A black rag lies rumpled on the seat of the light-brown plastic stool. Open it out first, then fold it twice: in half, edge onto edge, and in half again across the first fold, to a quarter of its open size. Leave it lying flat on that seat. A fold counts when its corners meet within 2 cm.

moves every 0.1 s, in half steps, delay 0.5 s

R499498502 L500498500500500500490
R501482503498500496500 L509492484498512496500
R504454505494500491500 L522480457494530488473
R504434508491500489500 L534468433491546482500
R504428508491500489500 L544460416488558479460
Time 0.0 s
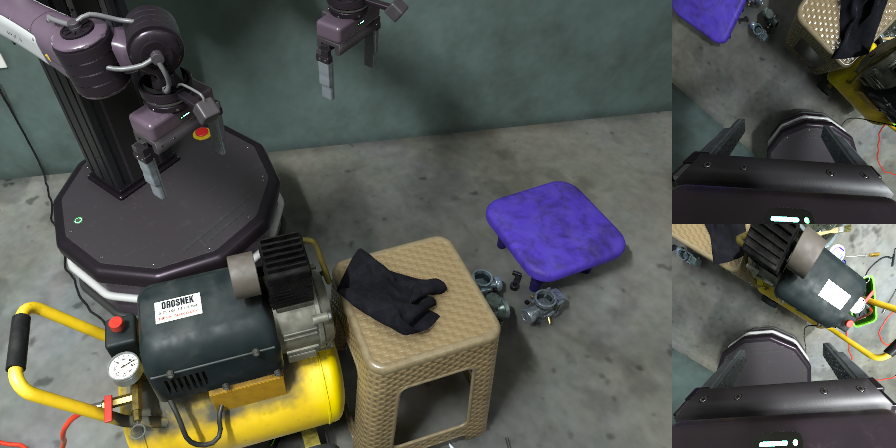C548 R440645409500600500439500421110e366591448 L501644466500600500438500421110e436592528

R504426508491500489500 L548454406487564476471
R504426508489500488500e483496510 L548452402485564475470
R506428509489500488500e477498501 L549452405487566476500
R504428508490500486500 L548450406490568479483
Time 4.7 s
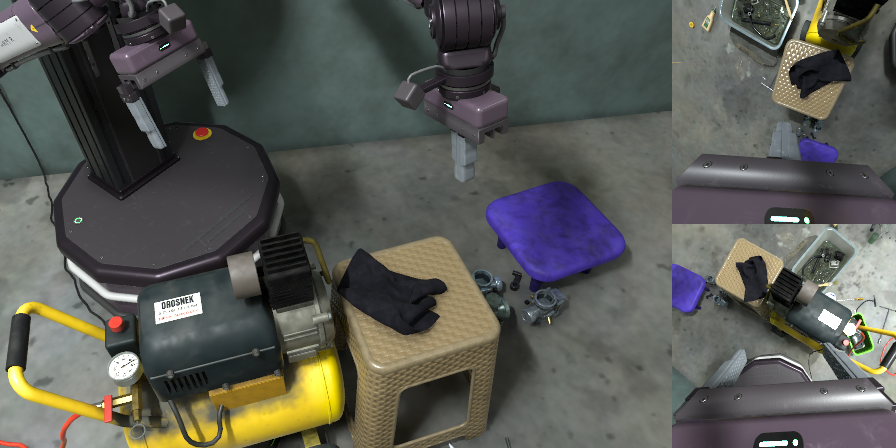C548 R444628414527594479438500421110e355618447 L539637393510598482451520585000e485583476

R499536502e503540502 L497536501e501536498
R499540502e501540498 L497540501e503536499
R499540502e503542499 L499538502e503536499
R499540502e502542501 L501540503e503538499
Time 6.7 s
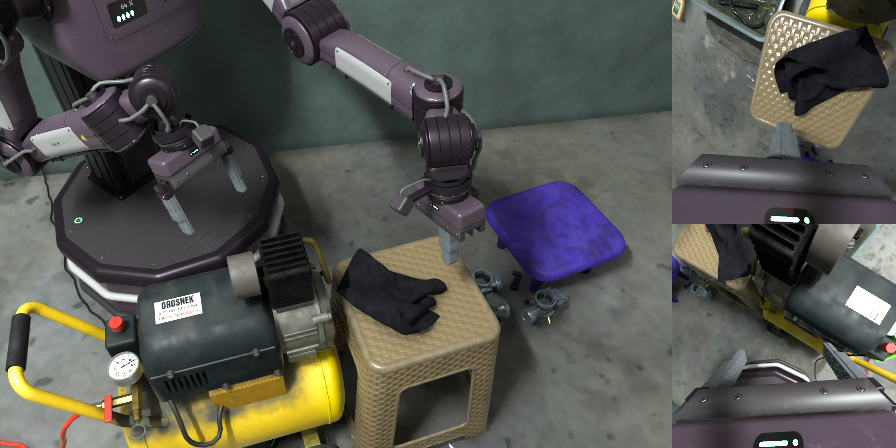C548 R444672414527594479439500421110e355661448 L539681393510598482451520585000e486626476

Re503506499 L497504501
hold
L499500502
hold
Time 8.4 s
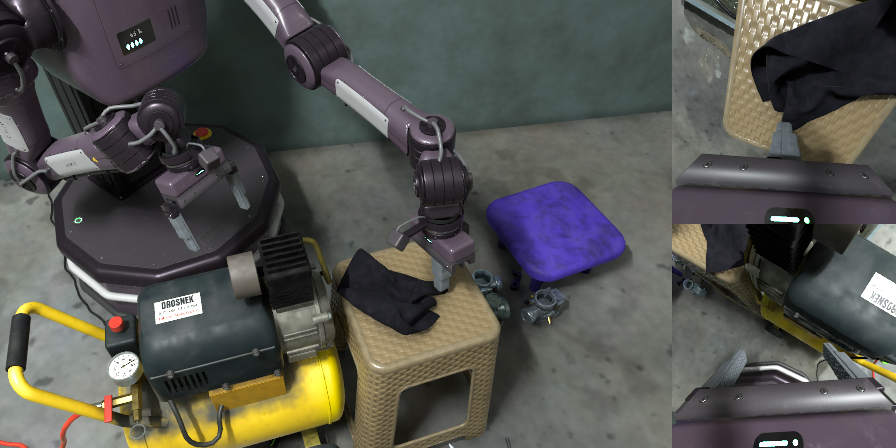C548 R444681414527594479438500421110e357672448 L538700394509598485450518585000e485638476

L499510502
L499508502502500501500
L499510502
L497510501
L497510501
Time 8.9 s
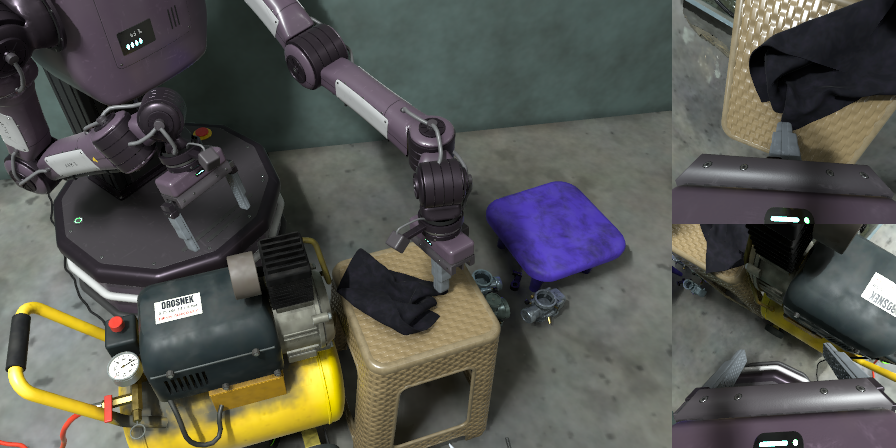C548 R444681414527594479438500421110e357672448 L538702395509598485450518585000e486638476

L499498502
L498498503
hold
hold
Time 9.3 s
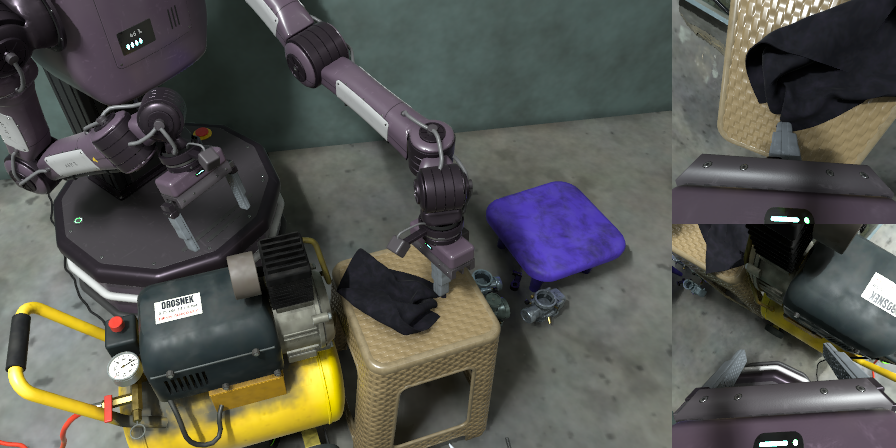C548 R444681414527594479438500421110e357672448 L538704394508599485450517585000e486636476

hold
hold
L496500502
L498502503500498500500
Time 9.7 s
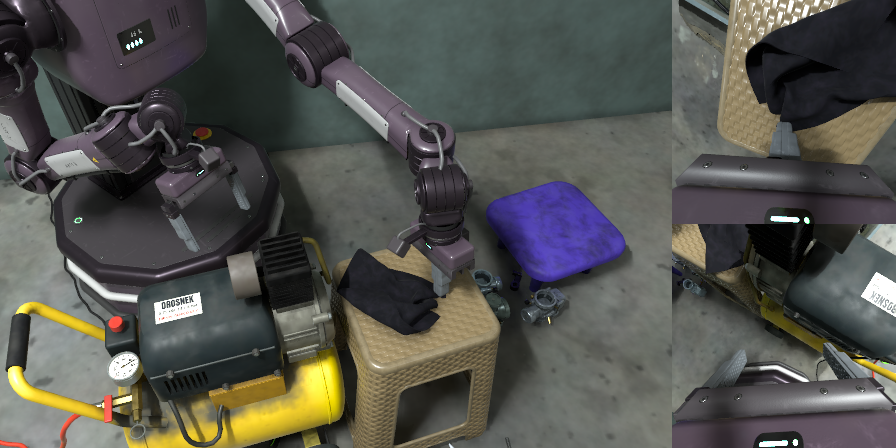C548 R444681414526594479438500421110e357672448 L538704394508599485450517585000e486636476

L510502521501482503500
L522502542503466507500
L525502551506458509500
L521504554507454507500
L512504557507454507500
L504504561507456507500
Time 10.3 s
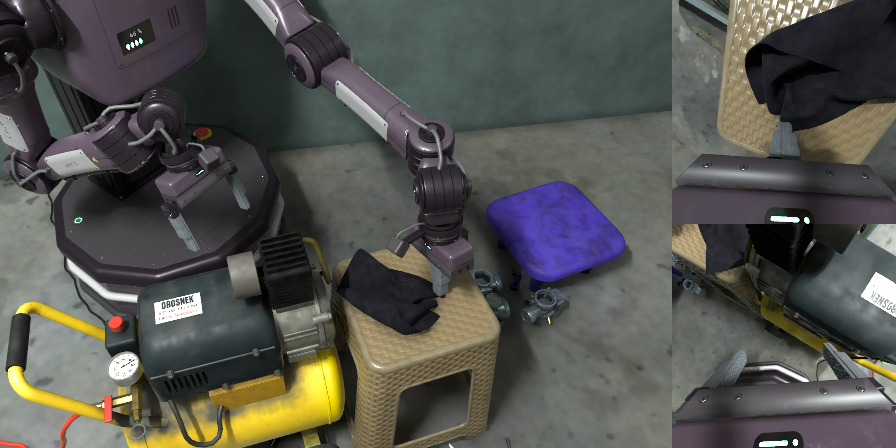C548 R444681414527594479438500421110e357672448 L538704395508599485450517585000e486637476

L494504561507456507500
L486504559506458509500
L484504555506462509500
L488498545507468507500
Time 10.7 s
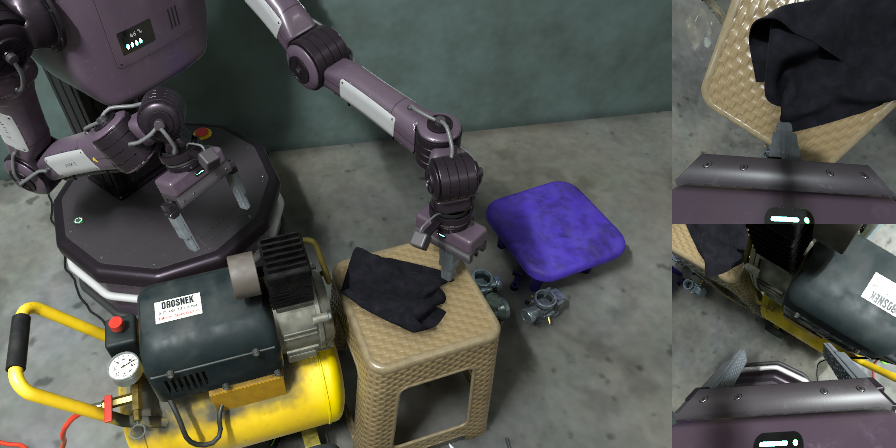C548 R444681414527594479439500421110e357672448 L543704404507599491427511567000e486641480

L494474520505480503500
L501450488501492498500
L511446449497494486500
L517462419495490472500
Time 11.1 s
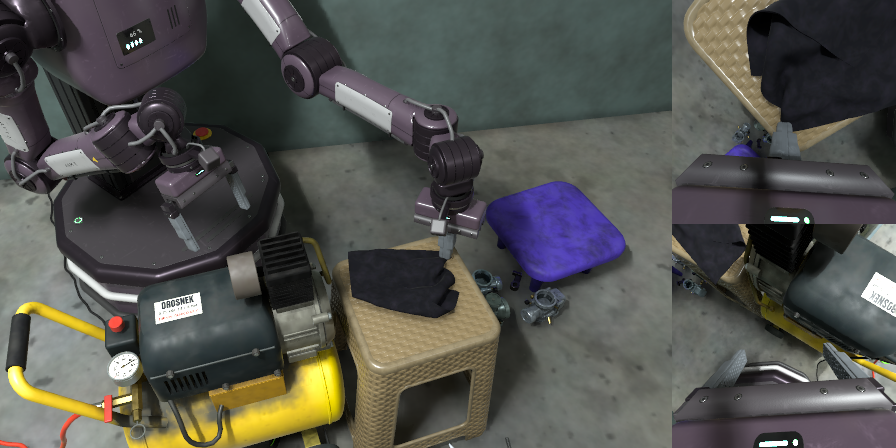C548 R444681414527594479439500421110e357672448 L542704417503600496408504540000e482650485

L519482406493488464500
L520496407492488463500
L519500423491490467500
L513498446491494474500
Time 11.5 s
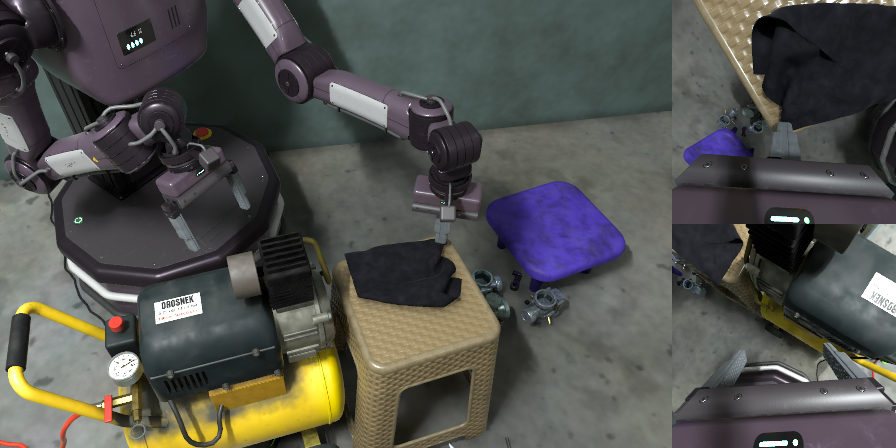C548 R444681414527594479438500421110e357672448 L541697419502600498403503524000e480650484

L506498470493498485500
hold
hold
L499498502500500500500
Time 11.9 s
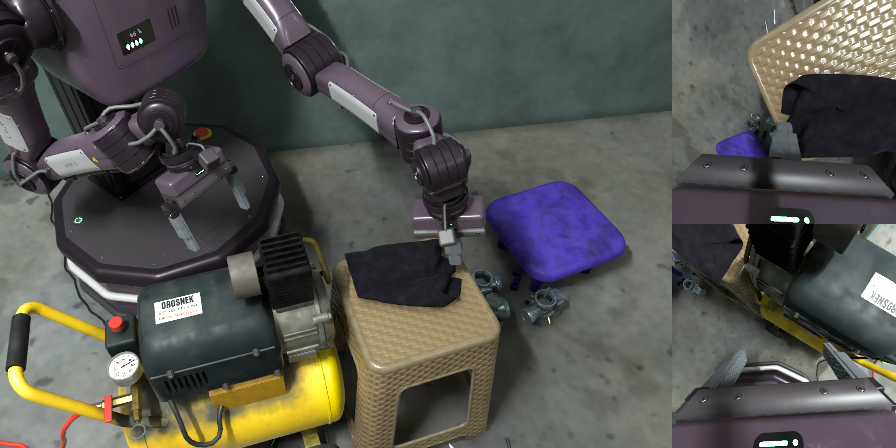C548 R444681414527594479438500421110e357672448 L546694399528596496405528516000e485641478

hold
hold
L498522513498500506500
L499544523498502513500
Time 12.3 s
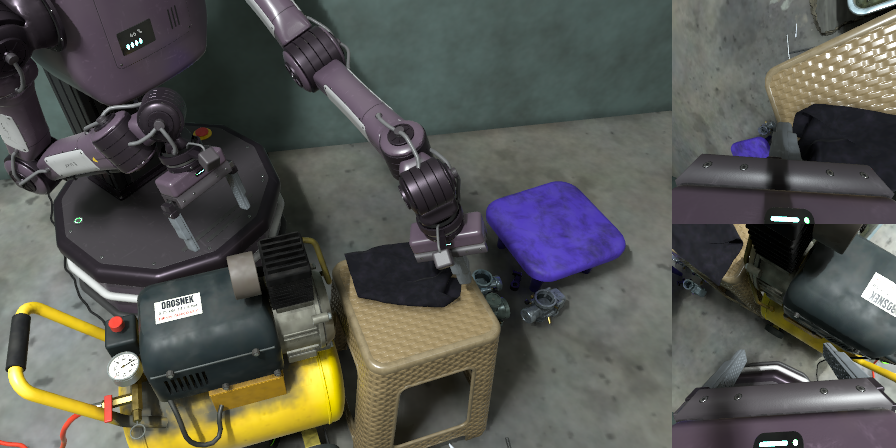C548 R444681414527594479439500421110e357672448 L547694394536593493408537513000e485639477

L500546522503502517500
L499534509507504515500
L505516486500520500500
L510502468490538486500
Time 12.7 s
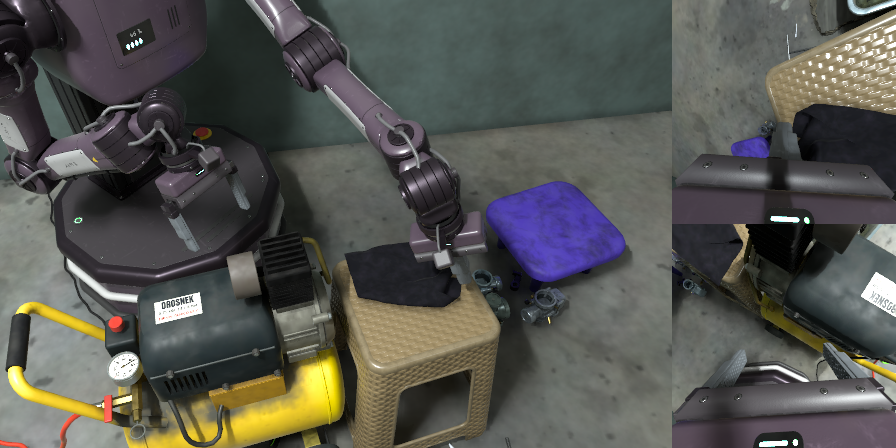C548 R444681414527594479438500421110e357672448 L547695394536593493408536513000e484640477

L512500462486546478500
L513500460484548477500
L513500460484548477500
L514500459483548479500
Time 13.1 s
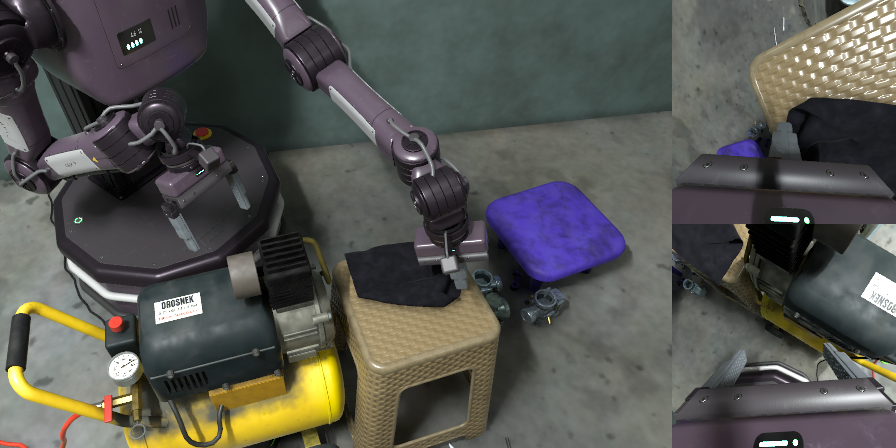C548 R444681414527594479438500421110e357672448 L547703396526596494405527517000e485636475

L512500457483550479500
L513502460484548477500
L512502462484546477500
L511498466485540480500
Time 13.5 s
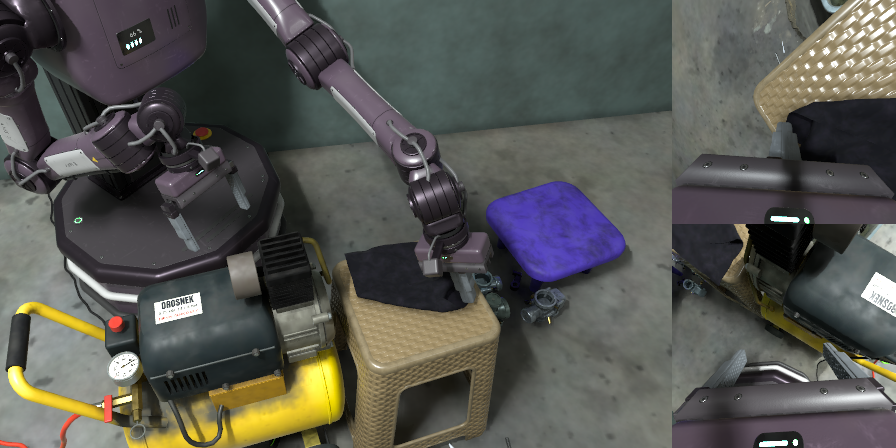C548 R444681414527594479439500421110e357672448 L550703389534591477418541541000e486639478

L503482485486524485500
L492462502488510489500
L484452513490504493514
L461458529510512500508
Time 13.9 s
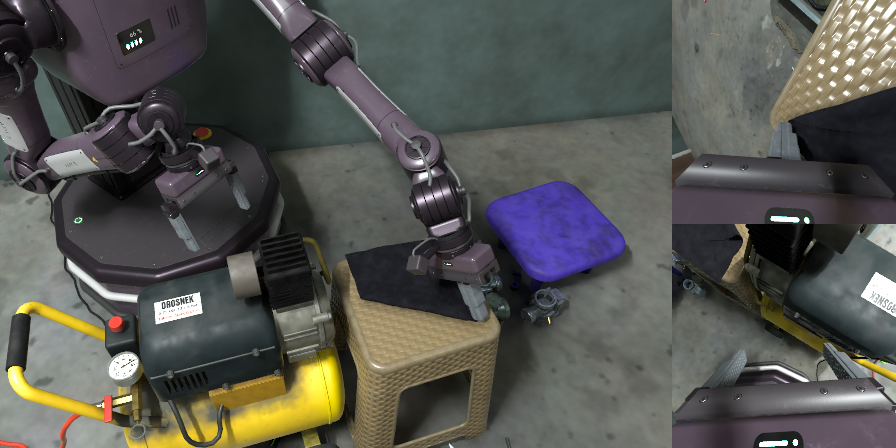C548 R444681414527594479438500421110e357672448 L553703378536579451449561561000e489637479

L435472552536524508511
L418484565553534512500
L416498573562538516510
L413506573565538518500
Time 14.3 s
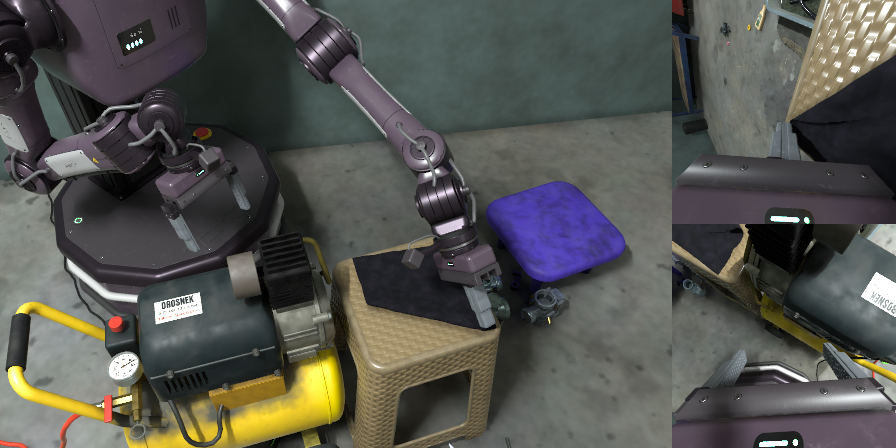C548 R444681414527594479439500421110e357672448 L553698376535571438466571562000e491643487

L412508571564538520505
L425506560554532518500
L442504545541524511500
L465502529524514507500
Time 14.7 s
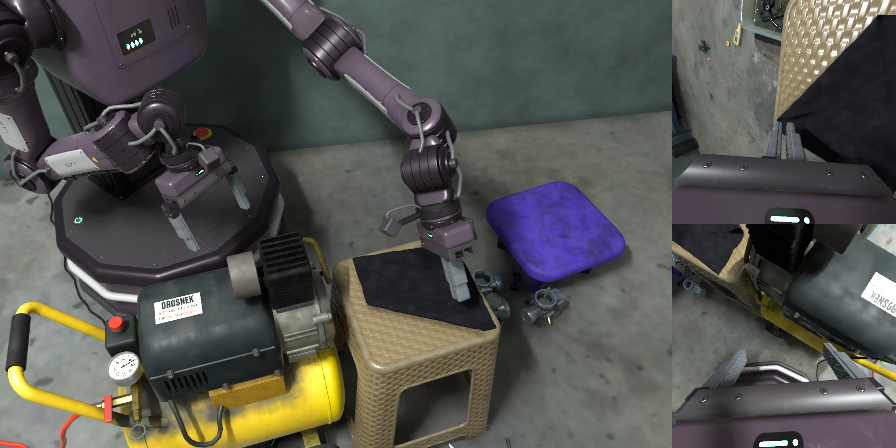C548 R444681414527594479438500421110e357672448 L541693385523584451474554580006e493642490

hold
hold
hold
hold
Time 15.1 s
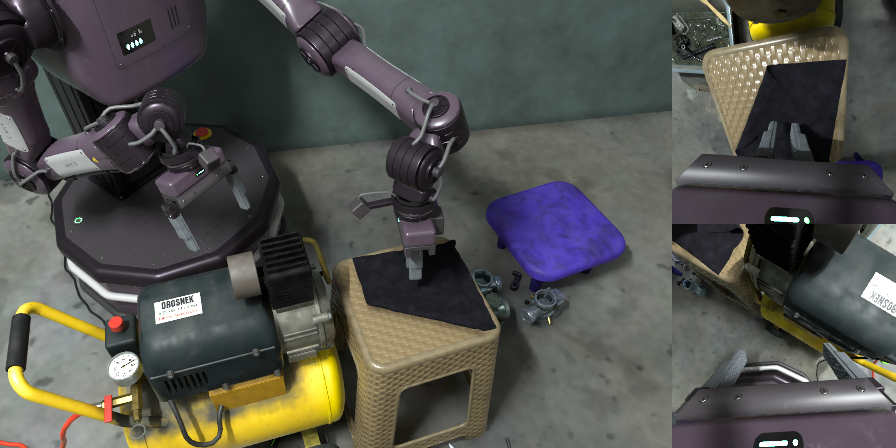C548 R444681414527594479438500421110e357672448 L523695401502600492496508600019e490628474

hold
hold
L500498500
hold
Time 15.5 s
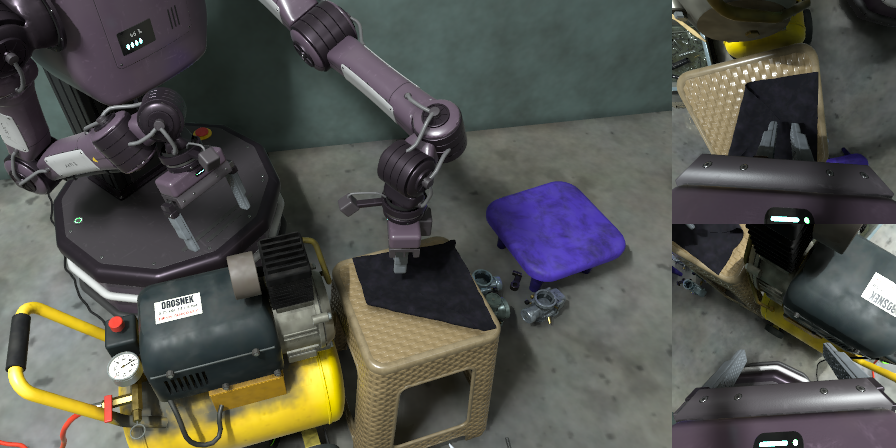C548 R444681414527594479439500421110e357672448 L520695403500600499500501600019e490625472

hold
L500520493
L502540487503498499500
L501540488
L499528494
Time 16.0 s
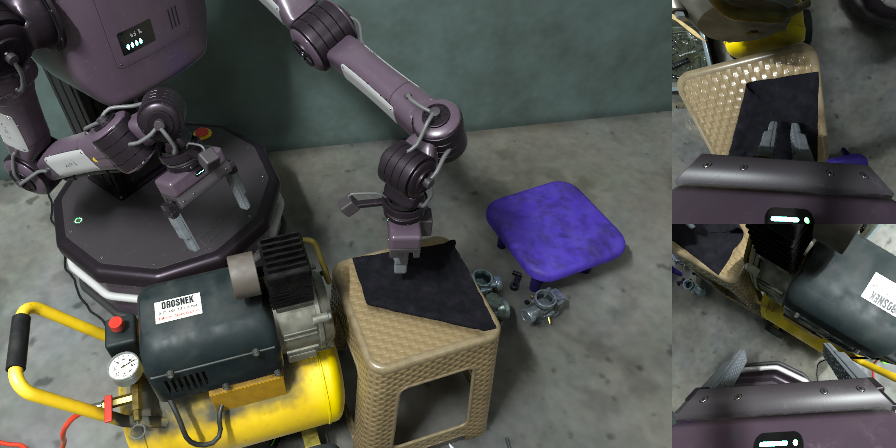C548 R444681414527594479438500421110e357672448 L520695403500600499500501600019e490625472

L500516500e498512503
hold
hold
hold
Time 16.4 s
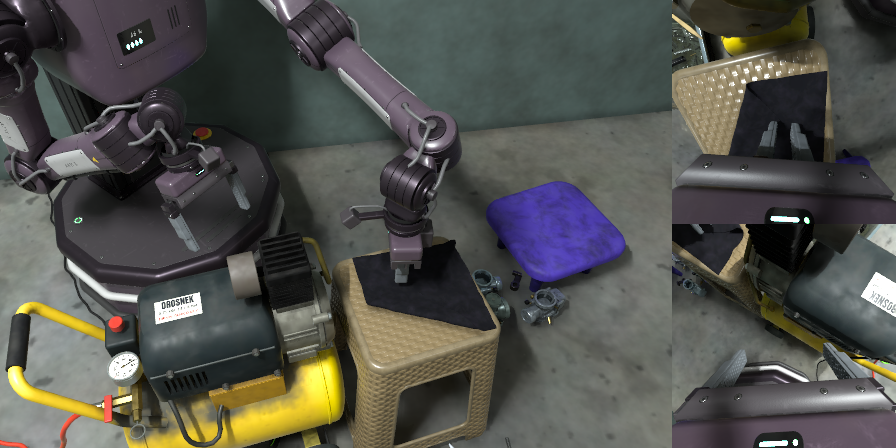C548 R444681414527594479438500421110e357672448 L521701401500600501500499600019e488624470

hold
L499500502
L499502502497498501491
L497502501
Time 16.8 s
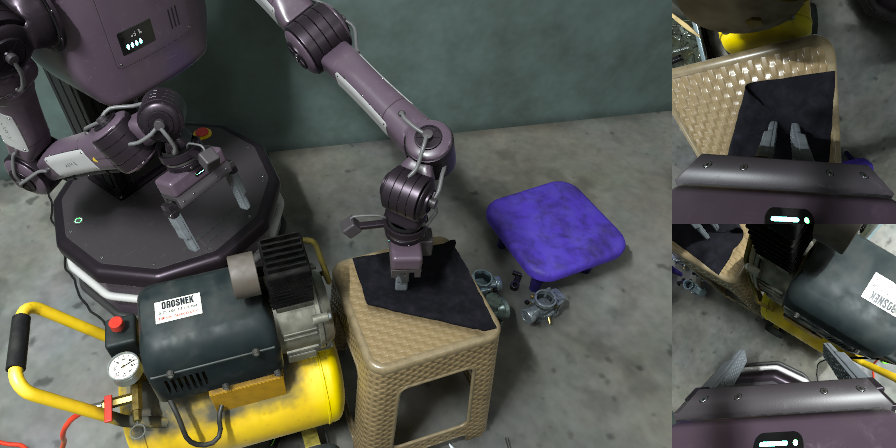C548 R444681414527594479439500421110e357672448 L521704400500600501500499600019e487625470

L499502502500500500500
hold
L499500502
L498502503500500500497
hold
L498502503500500500505
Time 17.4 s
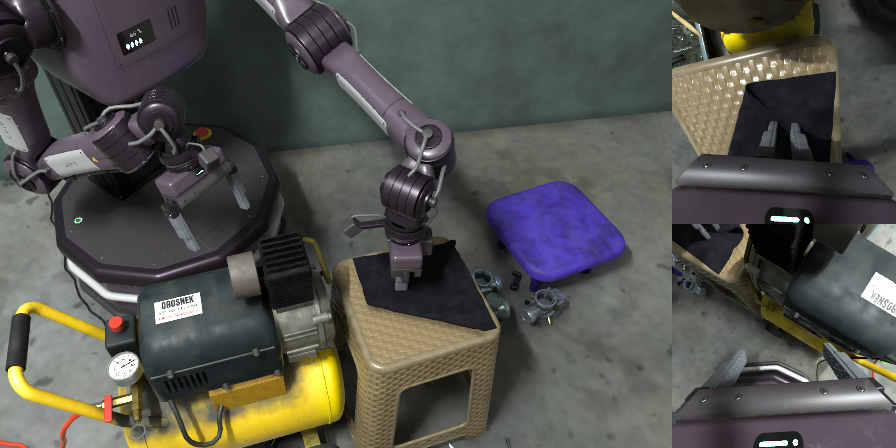C548 R444681414527594479438500421110e357672448 L521704400500600500499500600019e487626470

hold
hold
hold
hold
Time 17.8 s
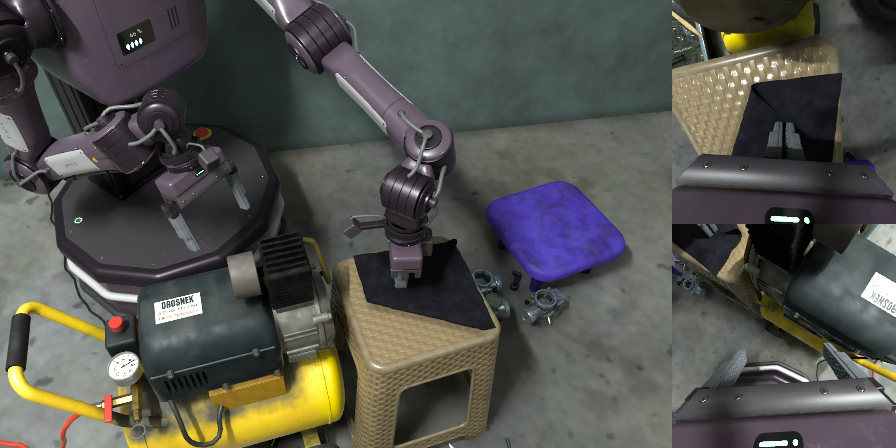C548 R444681414527594479438500421110e357672448 L521704400500600499499501600004e487626470

L499502502502500501495
L498504499
L498502496
L497502493
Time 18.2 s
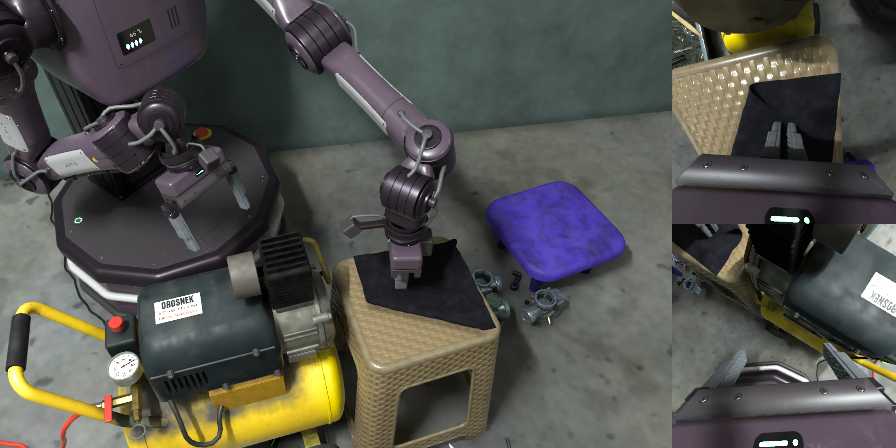C548 R444681414527594479439500421110e357672448 L521704400500600499499501600009e487626470

L499502494
L498502496
hold
hold
